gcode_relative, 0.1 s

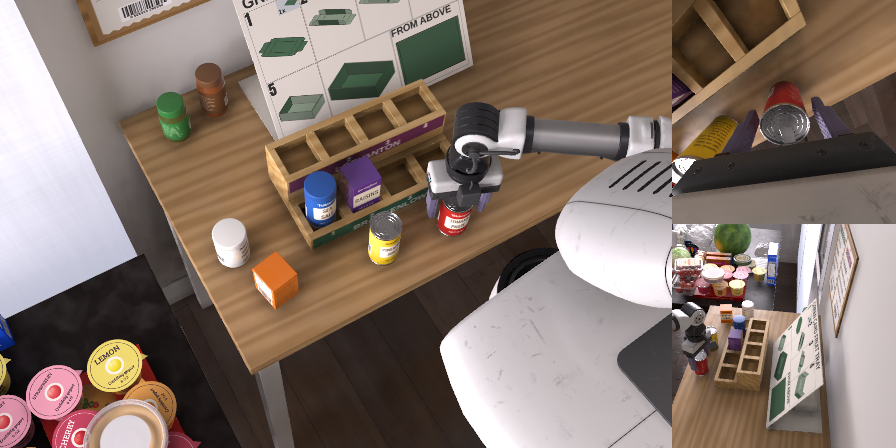R 511 -119 882, 0 0 -100, -44 -90 0, 74. Base. Camera 71 437 2067, 39 -27 -88, -57 -82 0

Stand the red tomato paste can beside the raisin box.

G91 G1 X0.0 Y0.0 Z0.0 A0.0 B0.0 C0.0 S68.8
